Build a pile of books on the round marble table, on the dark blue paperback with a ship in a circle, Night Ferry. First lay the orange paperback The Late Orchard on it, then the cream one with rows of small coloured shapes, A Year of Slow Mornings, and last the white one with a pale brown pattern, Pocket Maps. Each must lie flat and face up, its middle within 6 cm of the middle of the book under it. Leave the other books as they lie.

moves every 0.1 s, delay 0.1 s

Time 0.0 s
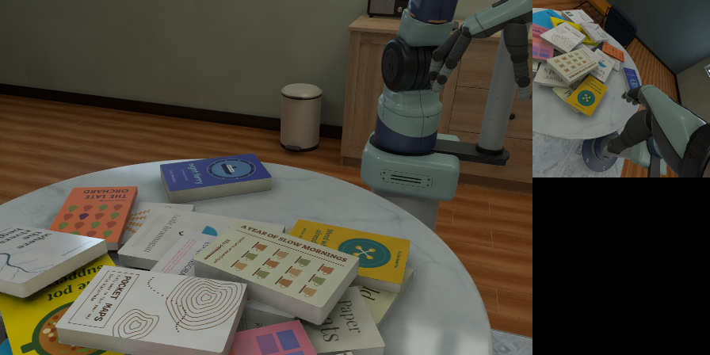C526 R577551428500600500405500532096t515488623i521606624m504606625r487607622l472604602e590477514

hold
Rt500499499i500502499
Rt500492497i500509496m500505498r500503499
Rt499485492i500517490m500514492r500509495l499505497
Rt501480487i500522485m500516489r500515490l499511492
Rt501484487m500514488r500516488l498517485
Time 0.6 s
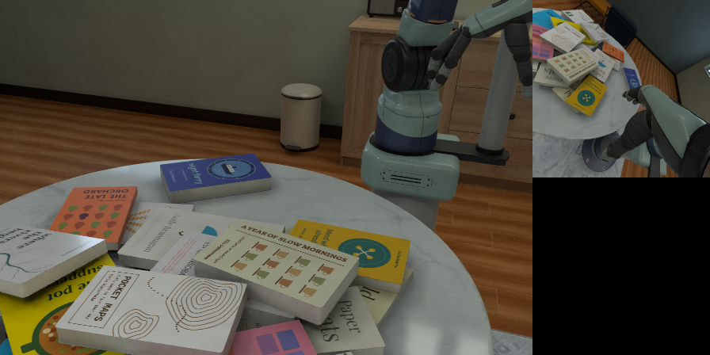C526 R577551428500600500405500532096t515477618i521616620m504616620r487613618l471607600e590477514

Rt500491492i500509491m500509492l499513488
Ri500504495m500508494r500508493
Rt500498498r500506495l499504495
Rl499503496
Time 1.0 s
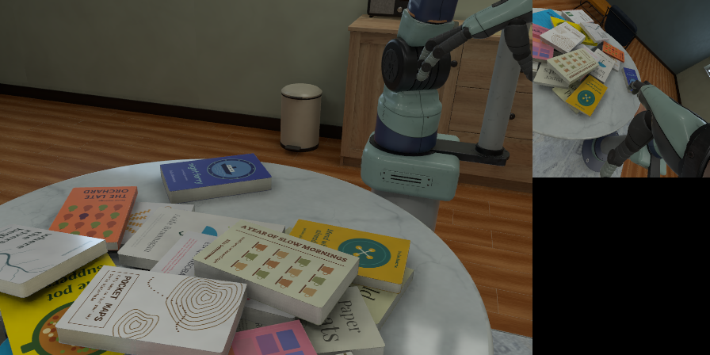C526 R577551428500600500405500532096t515464608i521629608m504629609r487628607l470622587e590477514

R498501500
R494502500
R486504502500499500500
R479506503500498500500
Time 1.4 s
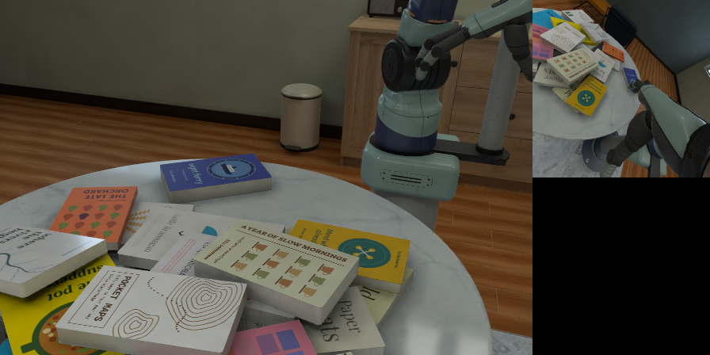C526 R576551428500600500405500532096t515463607i521630607m504631608r487631604l470623586e590477514

R469508505500497500500
R460510506500496500500
R450513507500496500500
R444515507500495500500
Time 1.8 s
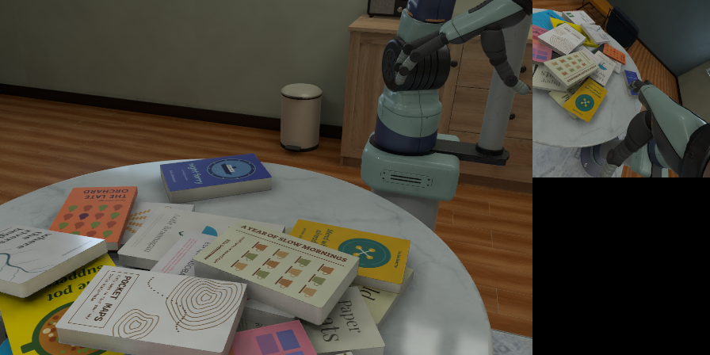C526 R568553429500600500405500530096t516463607i521630607m504631608r487631604l470623586e588477516

R439516507500495500500
R438517508500495500500
R437517508500495500500
R437516509499495501500
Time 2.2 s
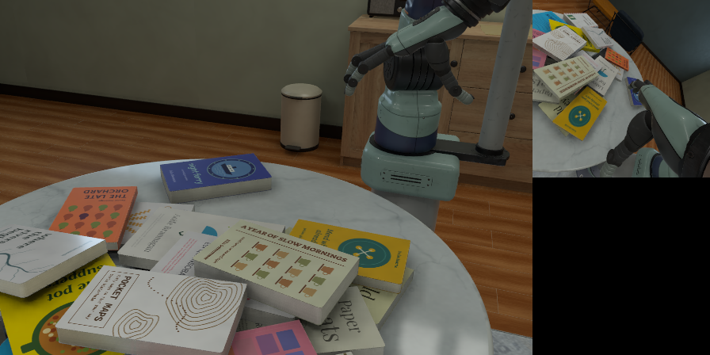C526 R549558432500600500403500524096t516463607i521630607m504631608r487631604l470623585e585476518

R438515509499495501500
R438515509499495501500
R439516509500495501500
R438516510500495501500e493503488
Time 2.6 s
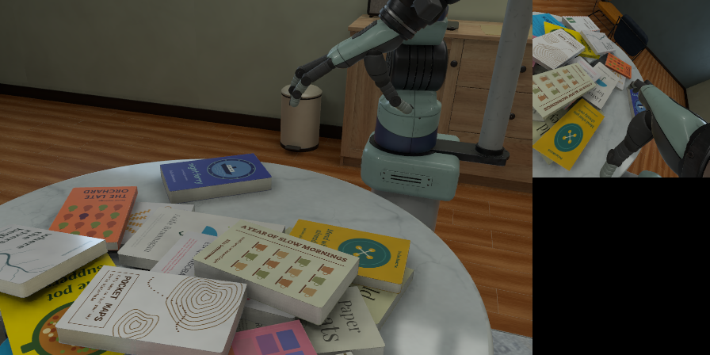C526 R527564435500600500402500518096t516463607i521630607m504631608r487631604l469624585e582476516

R438516510500495500500
R438517510500495500500
R438517510499495500500
R438517511499495501500
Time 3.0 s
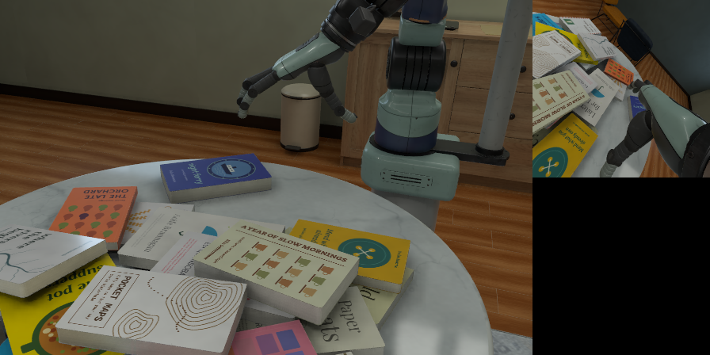C526 R507569438501600500401500512096t516463607i521630607m504631608r487631604l469624585e578478511

R438517510499495501500
R437517509500495501500
R437517508500495501500
R437516507500495500500
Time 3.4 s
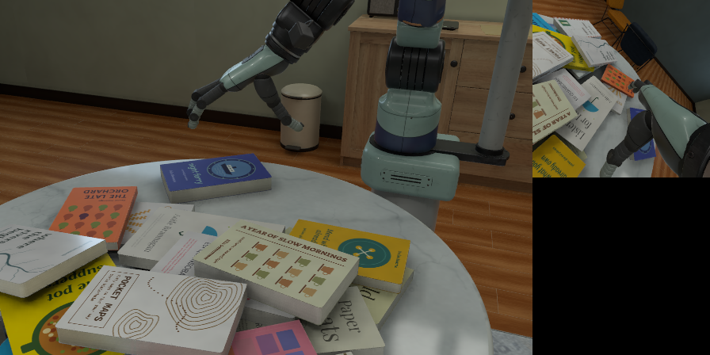C526 R490574441500600500400500507096t516463607i521630607m504631608r487631604l469624585e573480507

R438516508499495500500
R439516508499495500500
R440517508499495501500
R440518509500495501500
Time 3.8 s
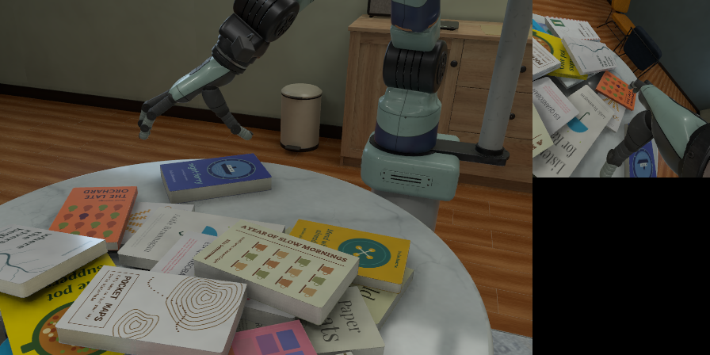C526 R470580443501600500400501502096t516463607i521630607m504631608r487631604l469624585e562484501

R441519509500495501500
R440519509500495501500
R442522508499496501500
R443527508499497500500
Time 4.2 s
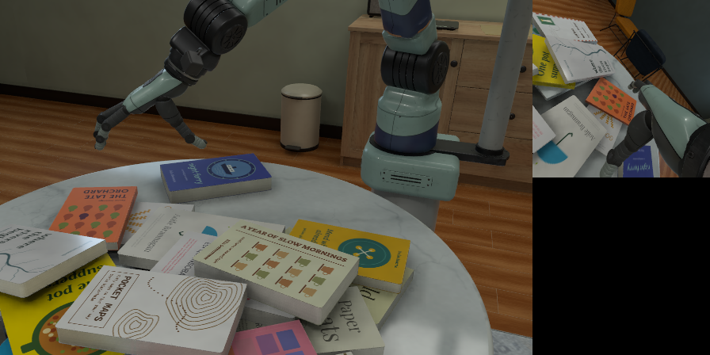C526 R448586446500600500400500495096t516463607i521630607m504631608r487631604l469624585e545492497

R448532507
R452535507
R459533505
R466530505500500501500
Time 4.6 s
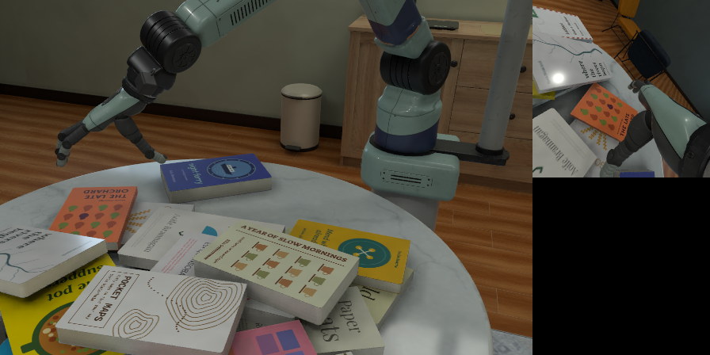C526 R432596449501600500400501493096t516463607i521630607m504631608r487631604l469624585e531502496

R475523504
R482517503
R489510502
hold
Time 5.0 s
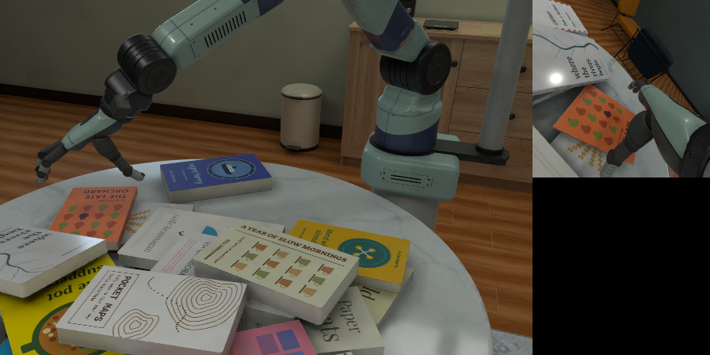C526 R423603450500600500400500493096t516463607i521630607m504631608r487631604l469624585e525508495

hold
R500500500
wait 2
R500503500
R500506500
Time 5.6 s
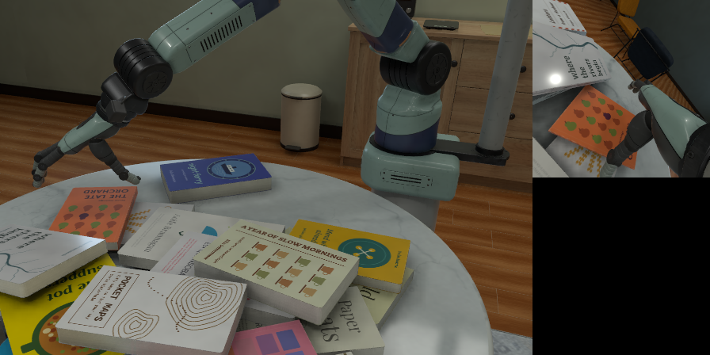C526 R422604450500600500400500493096t516463607i521630607m504631608r487631604l469624585e525508494

R501513500
R501518500
R501523500
R500525500t500501500m500499500r500498502l501499501
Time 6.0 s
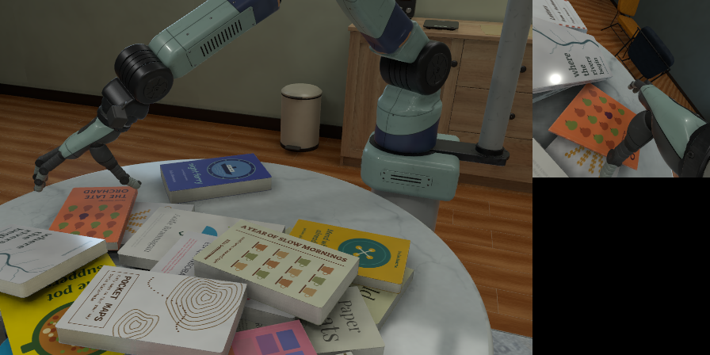C526 R423607450500600500400500493096t516463607i521630607m504631608r487631604l469624585e524509494

R500524499t500504503i500498502m500498501
R500521499i500495504m500495504r500496504l501498502
R500518499i500498501m500499500
R501514499t500510506i500494503m500497501r500496503l500499501
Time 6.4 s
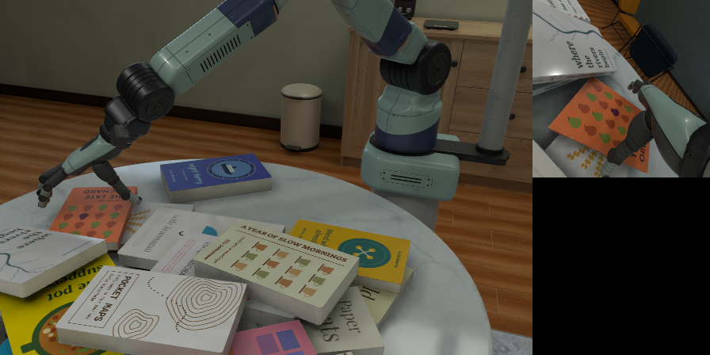C526 R423616450500600500400500493096t516467609i521626610m504627611r487628608l471620589e523513491

R501510499t499503503i500497503m500497503
R501507499t500504503i500497502m500498502
R500505499t500496498i500500501m500498503
Rt500501501i500499501m500499501
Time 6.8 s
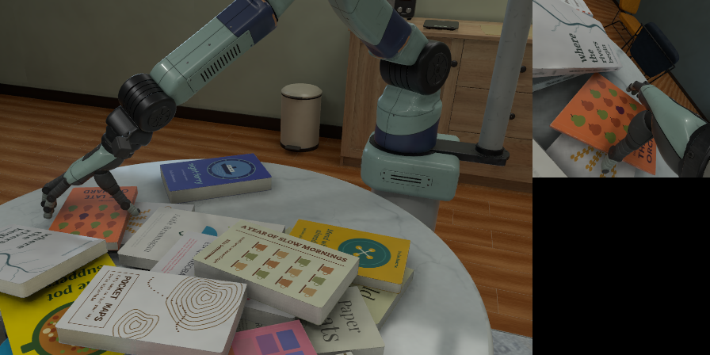C526 R423619450500600500400500493096t515472613i521623612m504625612r487625610l471618591e522515490

Rt500510505i500494503m500497501
Rt499500500i500499500m500499500
Rt500496498i500502499m500501500
Rt500493496m500501500
